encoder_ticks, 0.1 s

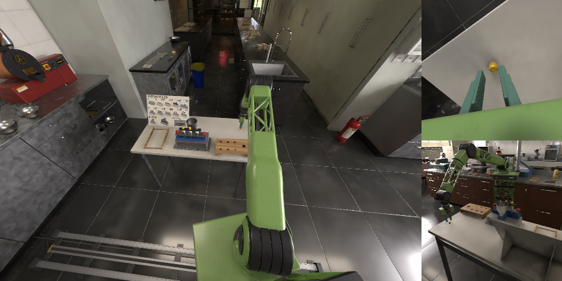R joints 19 70 70 0 40 103, 1005 -321 28, 0 0 -100, -85 53 0, 29. Torso joints 816. Base. Camera 19 179 938, 68 -13 -72, -19 -98 0
2261,2843,2840,2048,2507,3219,29,816,0,0,2048

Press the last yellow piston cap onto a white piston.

2262,2849,2846,2048,2496,3219,29,816,0,0,2048
